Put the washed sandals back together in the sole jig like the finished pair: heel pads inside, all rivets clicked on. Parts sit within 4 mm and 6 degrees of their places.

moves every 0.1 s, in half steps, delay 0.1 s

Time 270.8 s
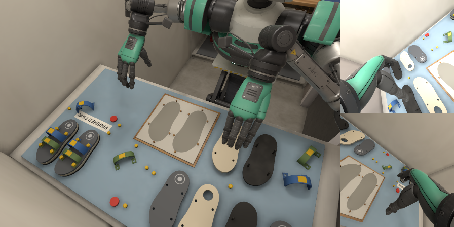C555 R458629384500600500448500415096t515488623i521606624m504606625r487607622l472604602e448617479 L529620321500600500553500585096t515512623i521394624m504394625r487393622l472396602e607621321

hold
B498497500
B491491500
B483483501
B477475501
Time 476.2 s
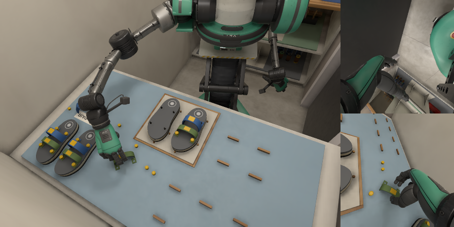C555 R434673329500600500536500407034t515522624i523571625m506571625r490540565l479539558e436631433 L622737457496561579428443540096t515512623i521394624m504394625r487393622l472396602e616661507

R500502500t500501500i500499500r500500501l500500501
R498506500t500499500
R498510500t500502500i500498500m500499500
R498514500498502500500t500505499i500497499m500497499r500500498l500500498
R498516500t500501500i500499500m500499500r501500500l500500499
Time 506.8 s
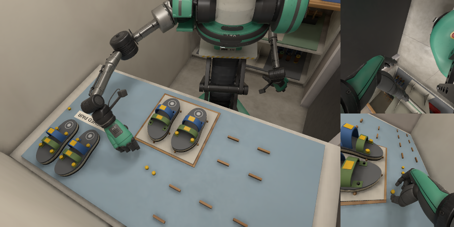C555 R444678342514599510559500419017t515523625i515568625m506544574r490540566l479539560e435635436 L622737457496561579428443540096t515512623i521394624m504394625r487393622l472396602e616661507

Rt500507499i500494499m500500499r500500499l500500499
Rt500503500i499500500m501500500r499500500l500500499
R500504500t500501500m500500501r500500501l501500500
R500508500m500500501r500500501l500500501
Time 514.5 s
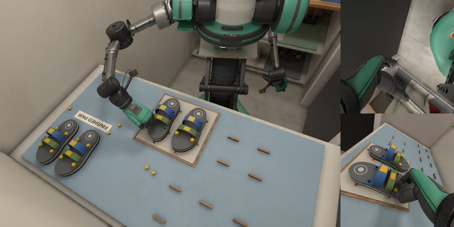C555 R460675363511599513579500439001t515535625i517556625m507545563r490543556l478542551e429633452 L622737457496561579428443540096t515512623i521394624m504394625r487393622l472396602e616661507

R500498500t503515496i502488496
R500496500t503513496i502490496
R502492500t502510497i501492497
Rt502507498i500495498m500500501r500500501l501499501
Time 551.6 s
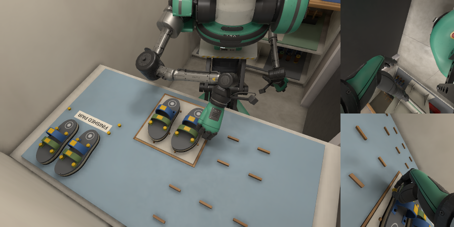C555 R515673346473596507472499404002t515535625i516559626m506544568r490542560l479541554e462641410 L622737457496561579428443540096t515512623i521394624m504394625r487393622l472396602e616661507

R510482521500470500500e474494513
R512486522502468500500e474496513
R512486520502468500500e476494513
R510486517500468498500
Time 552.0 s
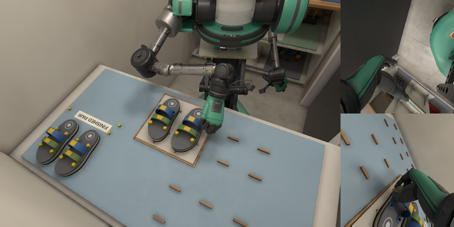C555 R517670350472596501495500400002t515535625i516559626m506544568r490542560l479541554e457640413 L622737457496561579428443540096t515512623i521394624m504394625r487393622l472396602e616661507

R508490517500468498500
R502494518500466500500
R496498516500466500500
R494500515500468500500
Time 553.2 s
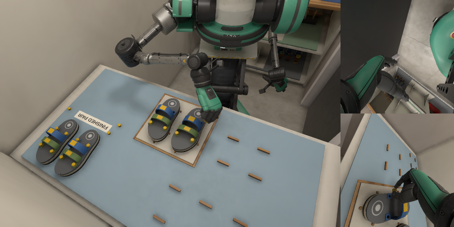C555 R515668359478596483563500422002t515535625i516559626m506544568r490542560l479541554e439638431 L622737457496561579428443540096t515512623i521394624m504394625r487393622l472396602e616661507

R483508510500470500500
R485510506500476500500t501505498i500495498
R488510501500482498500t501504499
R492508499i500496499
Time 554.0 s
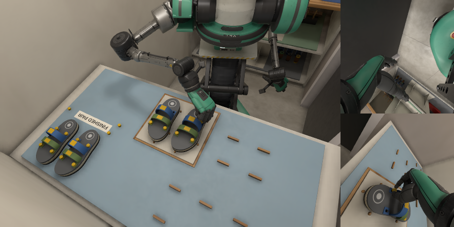C555 R512671360483596478579499438002t515535625i516559626m506544568r490542560l479541554e435636437 L622737457496561579428443540096t515512623i521394624m504394625r487393622l472396602e616661507

hold
R498500498
R497502496
hold
R500502500
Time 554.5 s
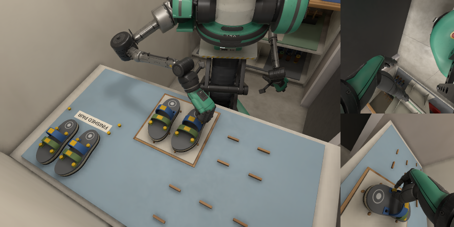C555 R511672359483596478579499438002t515535625i516559626m506544568r490542560l479541554e435637437 L622737457496561579428443540096t515512623i521394624m504394625r487393622l472396602e616661507

R500502500
hold
hold
hold
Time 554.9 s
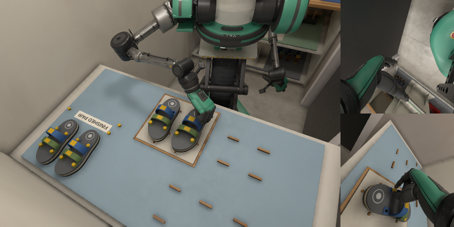C555 R511672359483596478579499438002t515535625i516559626m506544568r490542560l479541554e435637437 L622737457496561579428443540096t515512623i521394624m504394625r487393622l472396602e616661507

hold
hold
hold
R498504502
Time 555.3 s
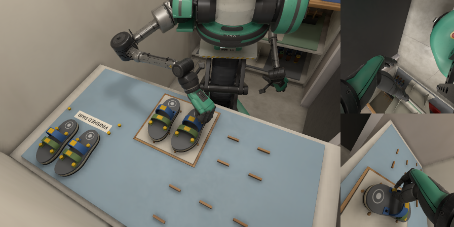C555 R511672359483596478579499438002t515535625i516559626m506544568r490542560l479541554e435637437 L622737457496561579428443540096t515512623i521394624m504394625r487393622l472396602e616661507

R498506502t500504499
R500508502
R500510502
hold
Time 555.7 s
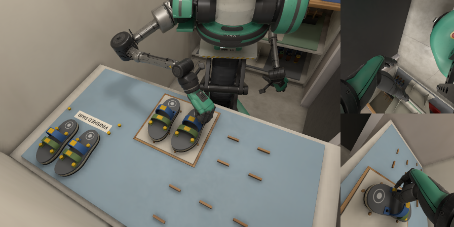C555 R511673360484596478579499438002t515535624i516559626m506544568r490542560l479541554e435637437 L622737457496561579428443540096t515512623i521394624m504394625r487393622l472396602e616661507

hold
hold
R498502498t500508497i502490497
R498504498t501514495i503485494m500500499r500500499l500500499
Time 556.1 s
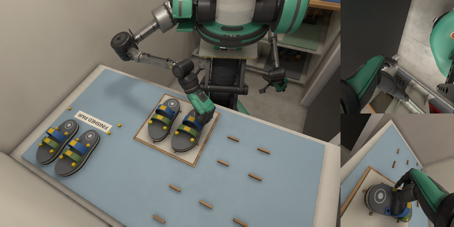C555 R511673360483596478579499438002t515535624i516559626m506544568r490542560l479541554e435637437 L622737457496561579428443540096t515512623i521394624m504394625r487393622l472396602e616661507

R500504498t501519493i504479492m500500497r500500498l500500498
R500504498t501520492i503479491r500501497
R500508500m500500497l500501498
R500510500t504520492m500501498r500501498
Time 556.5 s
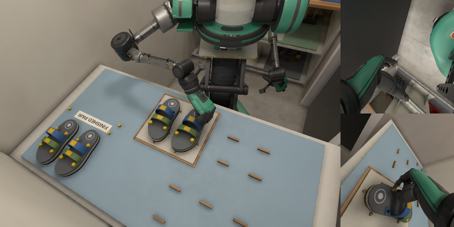C555 R511674360484596478579499438000t513536624i518557625m506544565r490542558l478541553e435637437 L622737457496561579428443540096t515512623i521394624m504394625r487393622l472396602e616661507

R498512498i503482492l500501499
R498512498
Rm500500499r499500499
hold
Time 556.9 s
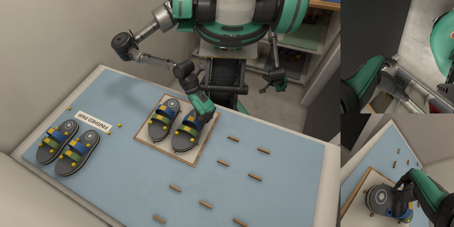C555 R512674360484596477579499438000t515539623i518553623m506545563r490543556l478542551e435638437 L622737457496561579428443540096t515512623i521394624m504394625r487393622l472396602e616661507

R496510498502498502500
hold
hold
R496506498t501516494
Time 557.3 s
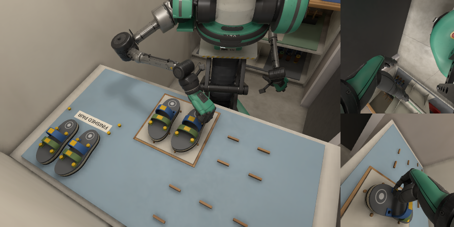C555 R512674360483596477579499439000t515539623i518553624m506545563r489543556l478542551e435638437 L622737457496561579428443540096t515512623i521394624m504394625r487393622l472396602e616661507

R496504498t501511496i501491496
R496500498t500504499i500497499
R497498496t500499500i500501500
R497498496t500499500i500501500
Rt499498500i500501500
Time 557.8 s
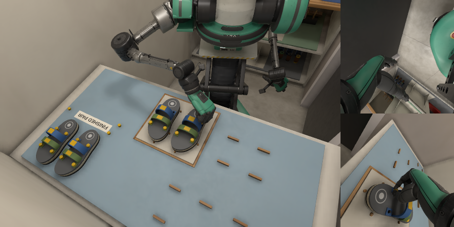C555 R511674360483596478579500439000t516538623i517554624m506545563r489543556l478542551e435638437 L622737457496561579428443540096t515512623i521394624m504394625r487393622l472396602e616661507

R498498498t499498500i500502500
Rt499494500i499506500m500499502r500499501l500499501
Rt499492501i498509501m500499506r500499502l500500503
Rt499493501i498509501r501498506l500499504
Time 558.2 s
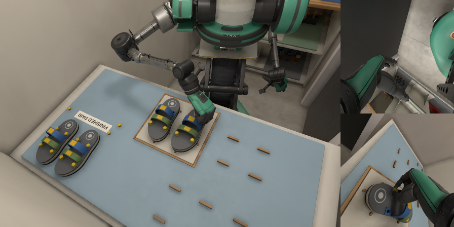C555 R511674359483596478579500439003t515533623i517559624m506544564r489542556l478541552e435637437 L622737457496561579428443540096t515512623i521394624m504394625r487393622l472396602e616661507

Rt500496501i499505501r501499504
Rm500500502r500499506l501498505
Rm500500502r500499505
Rm500500502
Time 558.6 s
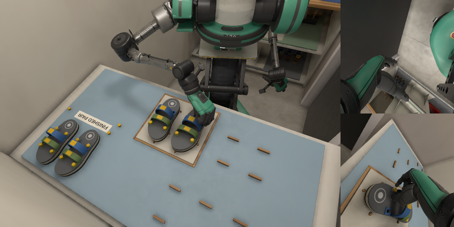C555 R511674359483596478579500439012t515528624i516566625m506544569r490540563l479540557e435637437 L622737457496561579428443540096t515512623i521394624m504394625r487393622l472396602e616661507

Rm500500502r500500502
Rm500500502l500500501
Rt500502500i499498500m500500504
Rt500504499i500497499m500500503
Rt500501500i500499500
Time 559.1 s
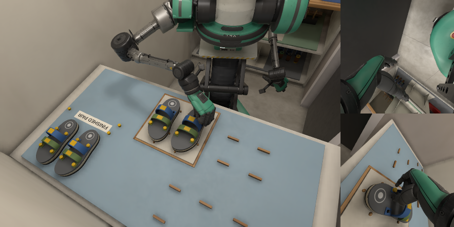C555 R511674359483596478579500439011t515529624i515565625m506544573r490540566l479539560e435637437 L622737457496561579428443540096t515512623i521394624m504394625r487393622l472396602e616661507

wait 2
Rt500504500i500496500
hold
Rt500505500i500496500
Rt500504500i500496500
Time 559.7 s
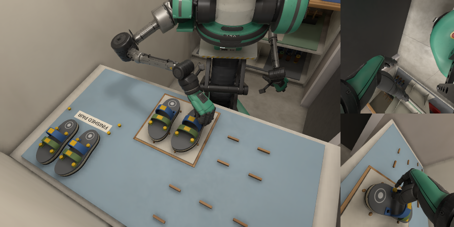C555 R511674359483596478579500439005t515533624i515561625m506544574r490540566l479539560e435637437 L622737457496561579428443540096t515512623i521394624m504394625r487393622l472396602e616661507

Rt500504500i500495500
Rt500502499i500498499
Rt501505498i501495498m500500498r500500498l500500498
Rm500500497r500500497
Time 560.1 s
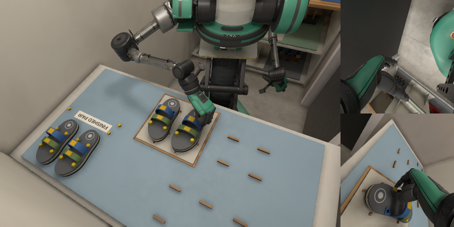C555 R511674359483596478579500439003t515534625i516560626m506544574r490540566l479539560e435637437 L622737457496561579428443540096t515512623i521394624m504394625r487393622l472396602e616661507

Rt501507498i501494498m500500497r500500497l500500497
Rm500500497r500500497
Rt500506499m500500497r500500497l500500498
Ri501495499m500500497l500501498
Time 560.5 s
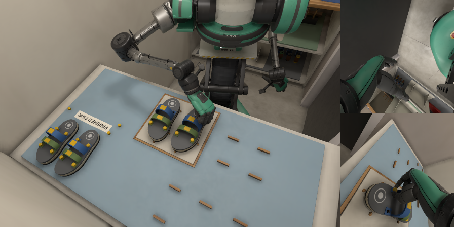C555 R511674359483596478579500439002t515535624i516559625m506544570r490540562l479539556e435637437 L622737457496561579428443540096t515512623i521394624m504394625r487393622l472396602e616661507

hold
R498498500m500500498r500501498l500501498
R498494500
hold
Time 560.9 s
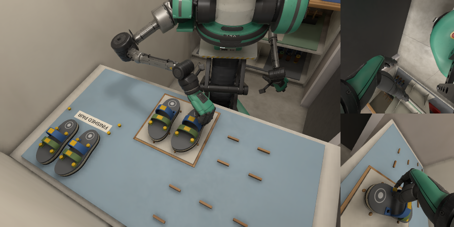C555 R511674359483596478579500439002t515535624i516560626m506544567r490541560l478541554e435637437 L622737457496561579428443540096t515512623i521394624m504394625r487393622l472396602e616661507

hold
hold
R502496500t501508497i501492497m500500498r500501499
R502494500i501491497l500500499
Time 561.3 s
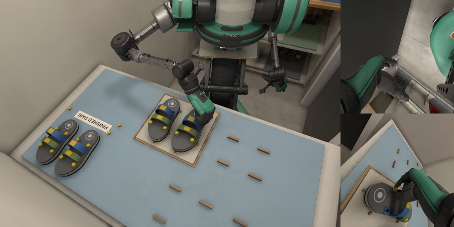C555 R511673359483596478579500439002t515535624i516560626m506544567r490541559l478541553e435637437 L622737457496561579428443540096t515512623i521394624m504394625r487393622l472396602e616661507

R502492500t501509497m500500497r500501498l500501498
R502494500m500501498
hold
Rm500500499r499501499l500500499
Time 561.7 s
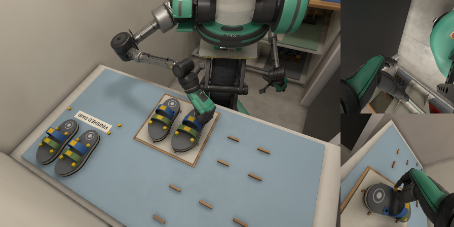C555 R511672359483596478579500439002t515535624i516559625m506545564r490542557l478542552e435637436 L622737457496561579428443540096t515512623i521394624m504394625r487393622l472396602e616661507

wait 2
R500502500
R500504500
R498506500
R498506498
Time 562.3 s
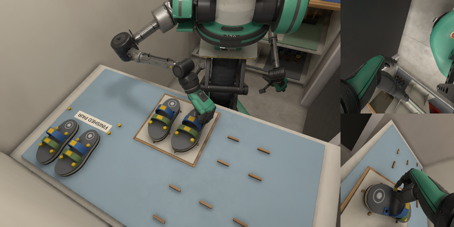C555 R511673359483596478579500439001t515535624i516559625m507545563r489543556l478542551e435637437 L622737457496561579428443540096t515512623i521394624m504394625r487393622l472396602e616661507

hold
R500502500
hold
hold
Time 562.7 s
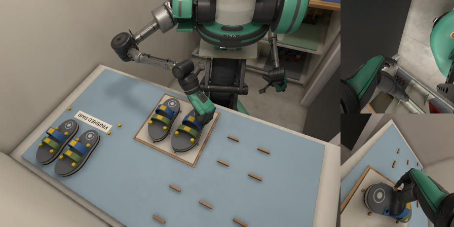C555 R511673359483596478579500439001t515535624i516559625m507545563r489543556l478542551e435637437 L622737457496561579428443540096t515512623i521394624m504394625r487393622l472396602e616661507

R500502500t501510497i501490497
R500504502t502516495i502484495
R500504502t502517494i503484494
R500504502i503483494
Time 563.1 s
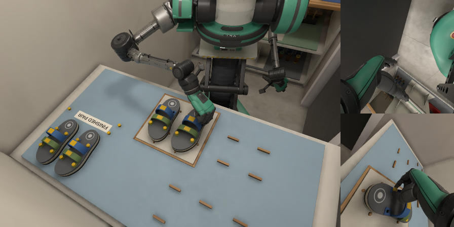C555 R511674359483596478579500439001t515536624i516559625m507545563r489543556l478542551e435638437 L622737457496561579428443540096t515512623i521394624m504394625r487393622l472396602e616661507

R500504500
hold
hold
R500504500
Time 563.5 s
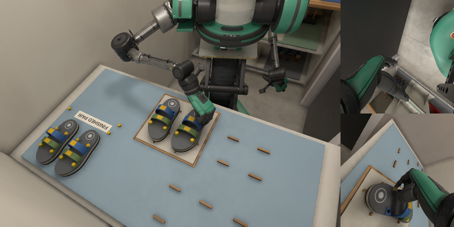C555 R511675359483596478579500439000t515536624i516558626m507545563r489543556l478542551e435638437 L622737457496561579428443540096t515512623i521394624m504394625r487393622l472396602e616661507

R500506498
R500508498
hold
hold
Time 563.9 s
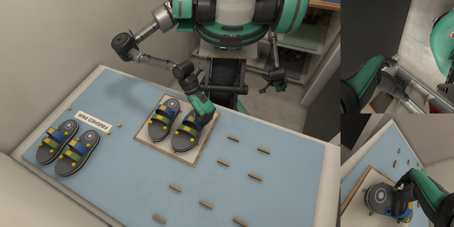C555 R511675359483596478579500439000t515536624i516558625m507545563r489543556l478542551e435638437 L622737457496561579428443540096t515512623i521394624m504394625r487393622l472396602e616661507

R500504498t502513496i502486495
R500500498t502510497i502489496
R500498500t502509498i502490497
R500494500t500508498i501492497
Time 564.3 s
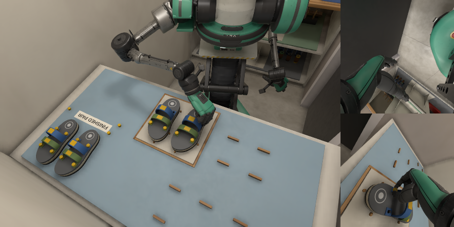C555 R511675359483596478579500439000t515537624i516558625m507545563r489543556l478542551e435638437 L622737457496561579428443540096t515512623i521394624m504394625r487393622l472396602e616661507

Rt500507498i500493498
Rt500507498i500494498
Rt500506498m500500501l500500501
Ri501494498r500500501
Ri501495498m500500502
Rr501499501l501499501
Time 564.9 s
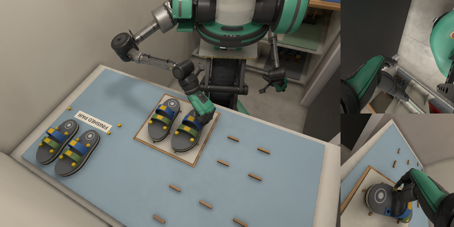C555 R511674359483596478579500439001t515536624i516558625m506545564r489543557l478542552e435638437 L622737457496561579428443540096t515512623i521394624m504394625r487393622l472396602e616661507

R500496500
Rr500499501
Rm500500501
Rl500500501
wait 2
R500500502
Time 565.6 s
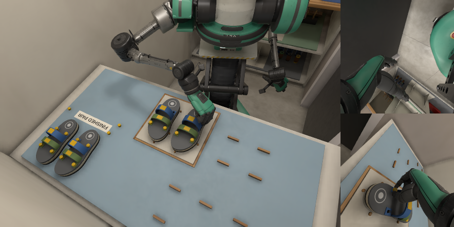C555 R511674359483596478579500439001t515536624i516558625m506545566r490542558l479541553e435638437 L622737457496561579428443540096t515512623i521394624m504394625r487393622l472396602e616661507

R500504502
hold
hold
hold
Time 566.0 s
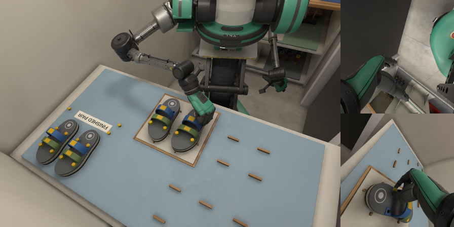C555 R511674359483596478579500439002t515535624i516559625m506545566r490542558l479541553e435638437 L622737457496561579428443540096t515512623i521394624m504394625r487393622l472396602e616661507

Rt500503499i500497499
Rt500499500i500499500
Ri500501500
Rt500498500i500502500
Rt500498500i500502500
Rt500497500i500503500
Rt500494500i500505500m500499503r500500502l500500502
Ri499504500m500499505r500500504l500498503
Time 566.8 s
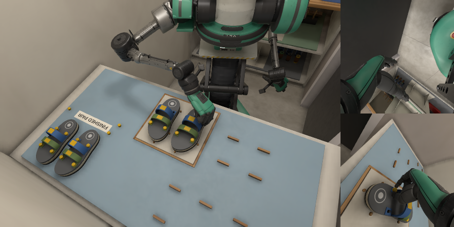C555 R511674359483596478579500439007t515531624i516563625m506544567r490542559l479541554e435638437 L622737457496561579428443540096t515512623i521394624m504394625r487393622l472396602e616661507

Rm500500506r500499505l500499504
Rm500500505r500499505l500499504
Rt500499500i500501500m500500502r500499504
Rm500500502
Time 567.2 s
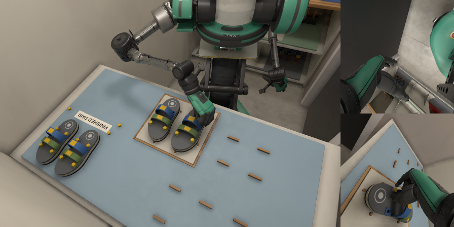C555 R511674359483596478579500439012t515528624i515566625m507544573r490541565l479539559e435638437 L622737457496561579428443540096t515512623i521394624m504394625r487393622l472396602e616661507

Rl500500501
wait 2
R502494500
R502488502
R502480502
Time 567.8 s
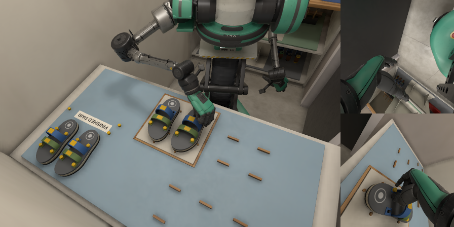C555 R511674359483596478579500439013t515527624i515567625m507544574r490540566l479539560e435637437 L622737457496561579428443540096t515512623i521394624m504394625r487393622l472396602e616661507

R498472504
R491464507
R482460512
R472456517
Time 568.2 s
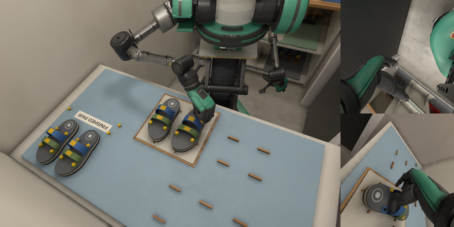C555 R510667361483596478579500439013t515527624i515567625m507544574r490540566l479539560e434635438 L622737457496561579428443540096t515512623i521394624m504394625r487393622l472396602e616661507

R464456518
R450466516500502500500e477470544
R436478514500504502500
R424488515498506502500
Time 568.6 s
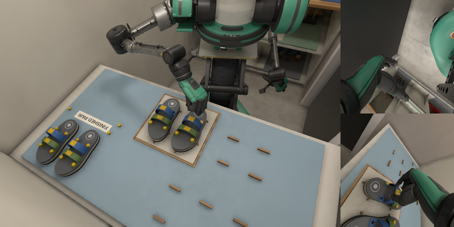C555 R501659364482596478579500438013t515527624i515567625m507544574r490540566l479539560e429629447 L622737457496561579428443540096t515512623i521394624m504394625r487393622l472396602e616661507

R416498514498506502500
R412502512498504502500
R410502509498504502500
R412500510498506502500
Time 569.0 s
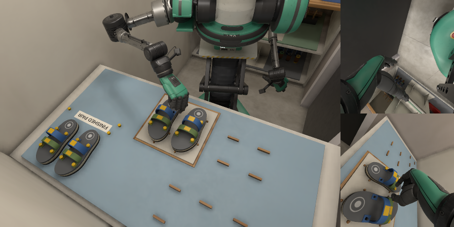C555 R483659367480595476576500435013t515527624i515567625m507544574r490540566l479539560e425624462 L622737457496561579428443540096t515512623i521394624m504394625r487393622l472396602e616661507

R414498510498506504500
R412500512498506504500
R410502509498506502500
R412510508500506502500
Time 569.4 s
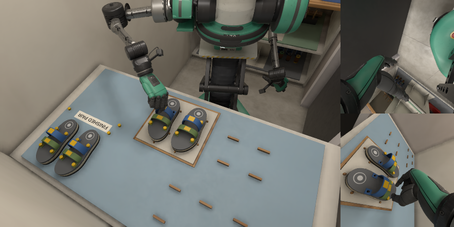C555 R464659369478594475573500432013t515527624i515567625m507544574r490540566l479539560e425618475 L622737457496561579428443540096t515512623i521394624m504394625r487393622l472396602e616661507

R417520504500506502500
R422530499500508502500
R420536494500508500500
R420540494500510500500
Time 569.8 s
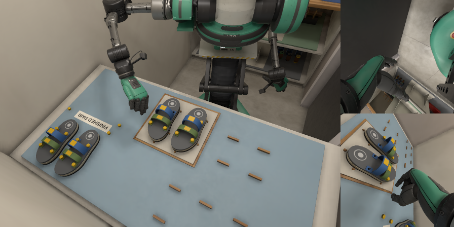C555 R446664369476594476570500429013t515527624i515567625m507544574r490540566l479539560e425616479 L622737457496561579428443540096t515512623i521394624m504394625r487393622l472396602e616661507

R424542495500510502500
R434540498500508502500
R444536499500506500500
R460532501
